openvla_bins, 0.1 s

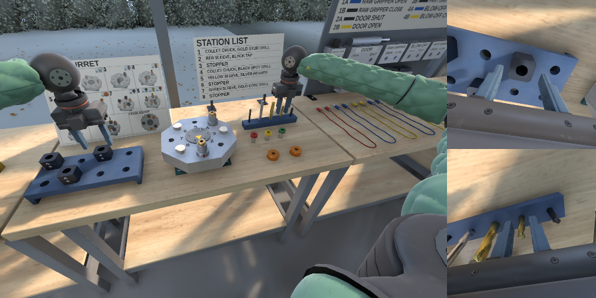R 256 -168 802, 0 76 65, 98 -13 15, 26. L -389 -19 565, 0 76 66, 96 -17 20, 58. Base. Camera 458, 0 -76 -66

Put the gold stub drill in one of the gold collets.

128 128 128 128 128 128 0 128 128 128 128 128 128 134 128 128 128
